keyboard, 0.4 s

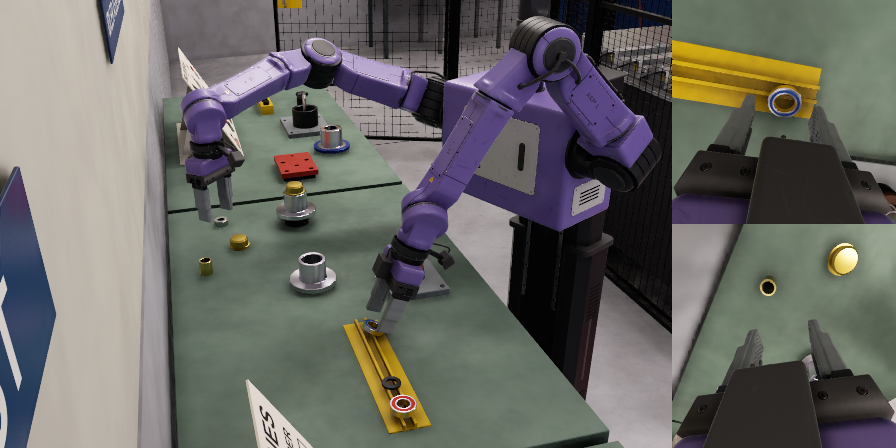R -274 615 1342, 1 100 0, 53 0 85, 55. L 54 726 1094, -38 92 -9, -22 0 97, 64. Base. Camera 766, -2 44 90, 100 4 0

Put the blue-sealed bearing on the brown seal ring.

L> a6 f12 s1
